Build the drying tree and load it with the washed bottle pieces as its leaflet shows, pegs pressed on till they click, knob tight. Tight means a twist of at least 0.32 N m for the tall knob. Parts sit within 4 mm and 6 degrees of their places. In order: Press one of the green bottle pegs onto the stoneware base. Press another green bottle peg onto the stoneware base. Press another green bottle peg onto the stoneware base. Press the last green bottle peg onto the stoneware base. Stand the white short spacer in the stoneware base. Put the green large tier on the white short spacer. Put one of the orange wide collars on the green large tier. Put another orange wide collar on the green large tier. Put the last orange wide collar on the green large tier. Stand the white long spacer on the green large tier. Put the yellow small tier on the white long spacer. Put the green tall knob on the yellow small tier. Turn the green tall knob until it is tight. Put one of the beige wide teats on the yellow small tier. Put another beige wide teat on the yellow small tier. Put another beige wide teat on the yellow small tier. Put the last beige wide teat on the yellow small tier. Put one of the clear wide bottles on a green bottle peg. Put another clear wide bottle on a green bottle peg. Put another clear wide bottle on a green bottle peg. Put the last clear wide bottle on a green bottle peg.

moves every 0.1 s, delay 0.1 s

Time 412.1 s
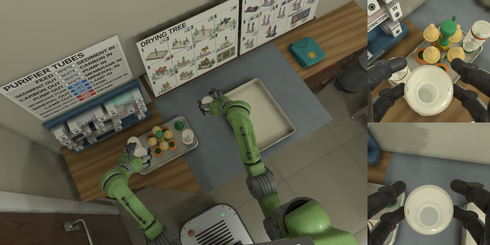C571 R519785370458575551577499564052t518466647i518534647m482534647r482466647e573774275 L449783312522575563595499467051t518533647i518466647m482466646r482535647e477776222

R439492481500490501500 L494512498500497501500m500508499
R444495482500491501500 L498509499r500491498
R453499484500492501500r500507499e477509511 Le496516504
R465507489500494500500 Le496514505
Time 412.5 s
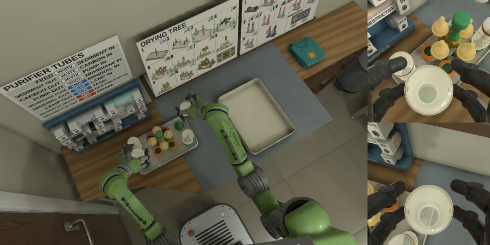C571 R495782363451575545567500574052t518466647i518534647m482534647r482466647e564771277 L446788312519575564596500471051t518533647i518466647m482466646r482534647e477778221

R479515495500496501500
R492516498500498501500m500493499 L501499499
R500509499r500507498 Lr500491499
Lm500509499
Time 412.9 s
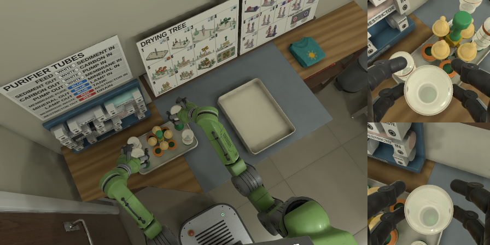C571 R486788361449575542564500577052t518466647i518534647m482534647r482466647e559775279 L446788312519575564596500471051t518533647i518466647m482466646r482534646e476781222

Rm500493498
hold
Lr500490499
Rm500493499
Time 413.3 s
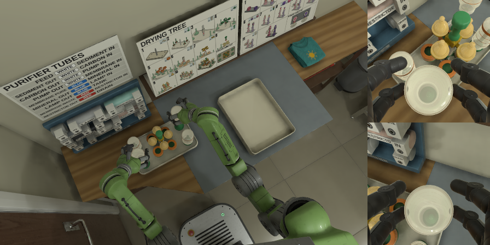C571 R486788361448574542564500577052t518466647i518534647m482534646r482466646e559776279 L446788312519575564596500471051t518533647i518466647m482466647r482534647e476781222

R502499500 L502499500
R502499500 Lr500490498
Lm500510499
hold
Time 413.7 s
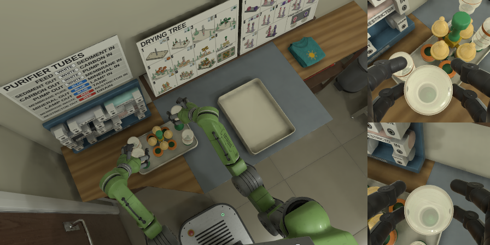C571 R487788361448574542564500577052t518466647i518534647m482534646r482466646e559776279 L446788312519575564596500471051t518533647i518466647m482465647r482534647e476781222

Rr500508499
R501501500e501495498 L501501499e501497497
R500507500e501494499 L501508498e503502496
R499515501m500492500r500508500e501505499 L501517498e502502498
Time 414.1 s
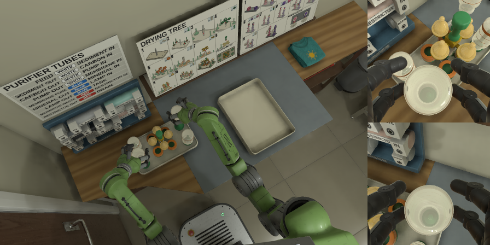C571 R487788362448574543564500577052t518466647i518534647m482534646r482466646e560775279 L446788312519575564596500471051t518533647i518466647m482465647r482534647e477780222

R500524499 L501525498m500511498
R501527499 L500527499501499500500
R501534498 L500534499
R500538499 L501538498m500511498
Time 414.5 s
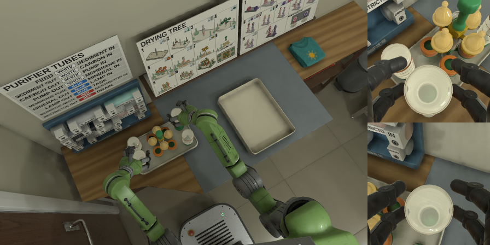C571 R486799362449575542564500577052t518466647i518534647m482534647r482466647e561778277 L446799312519574564596500471051t518533647i518466647m482466647r482534647e479784219

R501534499 L502534498
R502525499m500492498r500508498 L502525499
R502517499 L502517499m500511498
R501511499 L501511499
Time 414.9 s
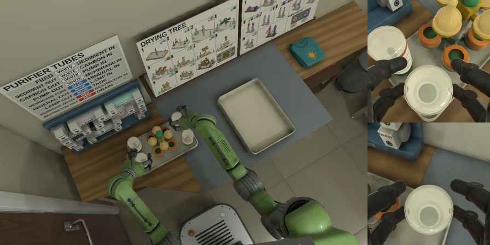C571 R486812362449575542564500577052t518466647i518534647m482534647r482466647e562784275 L446812312519574564596500471051t518533647i518466647m482466647r482534647e481790216

R501505499 L501505499
Lm500511498
Lm500511498r500489498
hold
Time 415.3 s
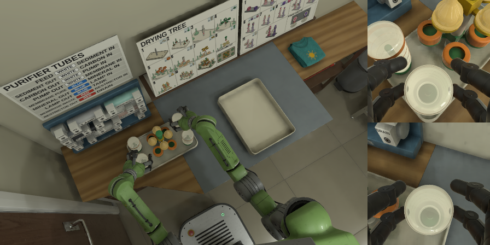C571 R487813362448574543564500577052t518466647i518534647m482534646r482466646e563785274 L446813312519574564596500472051t518533647i518466647m482466646r482534647e482791216

Rt500497500i500503500m500495499r500505499 Lt500503500i500497500m500509499r500492498
Rt500492500i500509500m500501500r500498500 Lt500509500i500492500m500502499r500499499
Rt500491500i500509500m500504500r500495500 Lt500510500i500491500m500499500r500502500
Rm500506500r500494500 Lm500497500r500503500
Rm500506500r500494500 Lm500496500r500504500
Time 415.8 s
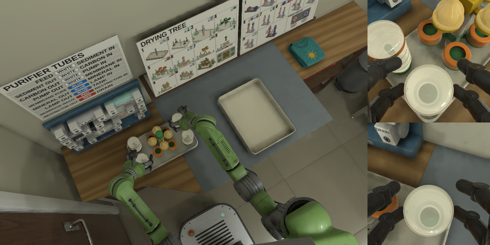C571 R486814362449574542564500577068t518458647i518542647m482536646r482463646e563785274 L446814312519574564596500472068t518542647i518459647m482465646r482536646e482791216

Rm500506500r500495500 Lm500495500r500505500
Lm500494500r500505500
Rr500498500 Lm500495500r500504500
hold
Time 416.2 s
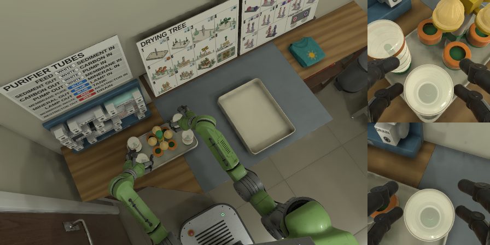C571 R486814362448574542564500577070t518457647i518543647m482543646r482457646e563785274 L446814312519574564596500472071t518544647i518457647m482458646r482542646e482791216

hold
R501484499 L501487500
R501469499 L501473500
R505457501500501500500 L499463499e492489509
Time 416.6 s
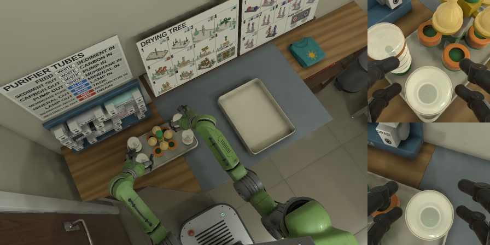C571 R486810362448574543564500577070t518456647i518543647m482543646r482457646e563785274 L446811312519574564596500472071t518544647i518457647m482457646r482543646e482790216

R512459502500502500500 L496462495500499500500e491489509
R528466505500505500500e507491502 L485467488500496500500
R545478507500508500500 L473474482500493500500
R556485509500510500500 L464480477500490500500
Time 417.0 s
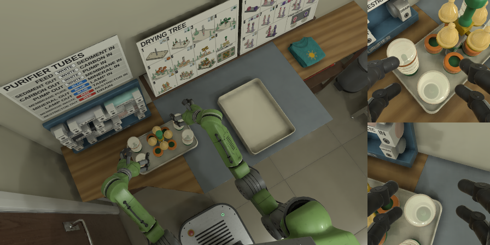C571 R494795364450574545567500574070t518456647i518543647m482543646r482457646e563779276 L442797309516574565597500475071t518544647i518457647m482457646r482543646e479786218

R557485510500510500500 L461480475500489500500
R548488508500509499500 L466484479500491500500
R535491506500507499500 L475490485499493500500
R519495503 L486496493
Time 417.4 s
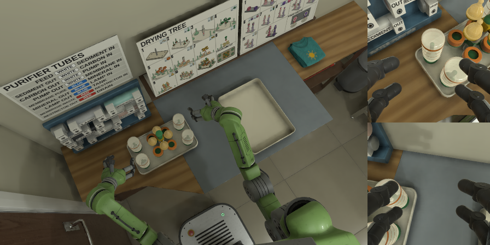C571 R515790367457574552576500565070t518456647i518543647m482543646r482457646e571779273 L427790301508574567599500488071t518544647i518457647m482457646r482543646e474782216

R508498501 L495498497
L501499500500500501500
L502499499
hold
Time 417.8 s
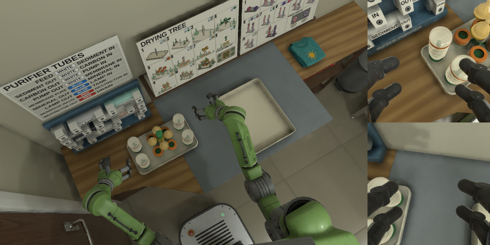C571 R518789368458574552578500563070t518456647i518543647m482543646r482457646e572779273 L424789300506575566600500491071t518544647i518457647m482457646r482543646e473781216

hold
hold
hold
hold
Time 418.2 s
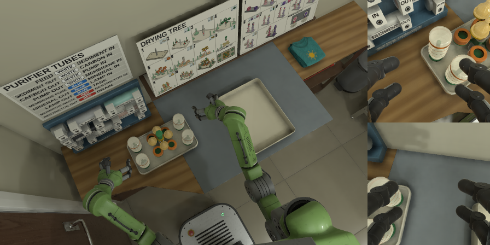C571 R518789368458574552578499563070t518456647i518543647m482543646r482457646e572779273 L424789299506575566600500491071t518544647i518457647m482457646r482543646e473781216

hold
hold
hold
hold
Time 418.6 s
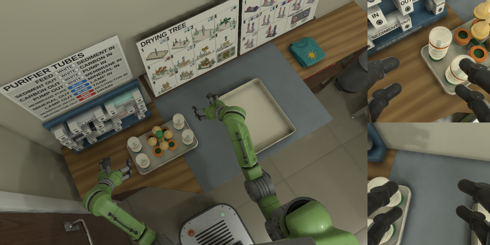C571 R518789368458574552578500563070t518456647i518543647m482543646r482457646e572779273 L424789300506575566600500491071t518544647i518457647m482457646r482543646e473781216

hold
hold
hold
hold
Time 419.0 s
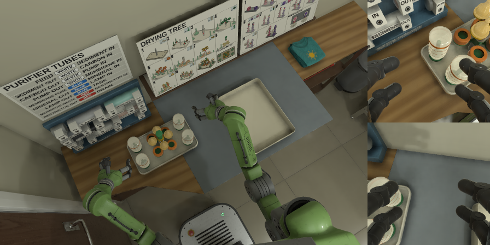C571 R518789368458574552578500563070t518456647i518543647m482543646r482457646e572779273 L424789299506575566600500491071t518544647i518457647m482457646r482543646e473781216

done
